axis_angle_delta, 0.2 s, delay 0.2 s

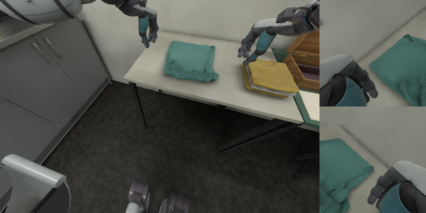R 741 -197 158, 9 1 -100, 97 23 9, 25, tips 21 35 153, 30 81 155, 6 81 154. L 741 222 162, 10 -3 -99, -97 20 -11, 25, tips 22 -35 153, 30 -81 154, 6 -81 154. Base. Head 17 57. Camera 246 21 413, 52 16 -84, 29 -96 0

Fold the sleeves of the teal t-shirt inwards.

right position: 0.7 -1.2 0.4; rotation: -0.28 0.87 -0.41 0.8; gripper: 2.5; thumb: 0.0 0.0 0.0; middle: 0.0 0.0 0.0
left position: 0.7 1.1 0.5; rotation: 0.40 0.55 0.73 0.8; thumb: 0.0 0.0 0.0; middle: 0.0 0.0 0.0
base: 0.0 0.0 0.0
